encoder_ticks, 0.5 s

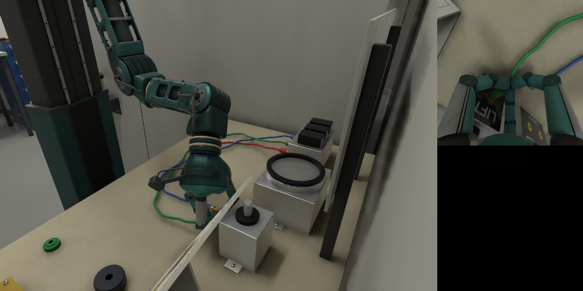R joints 21 19 76 -35 -71 -117, 490 -219 28, 8 -2 -100, -20 98 -3, 4, tips 0 -9 136, 10 6 136, -8 5 136. Torso joints 841. Base. Camera 670 -585 429, -35 80 -48, 92 40 -1
2286,2268,2912,1655,1243,722,4,0,-9,136,10,6,136,-8,5,136,841,0,0,2048

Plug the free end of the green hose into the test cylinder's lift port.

2286,2276,2907,1657,1251,725,1,0,5,124,-9,-6,118,10,-6,119,841,0,0,2048
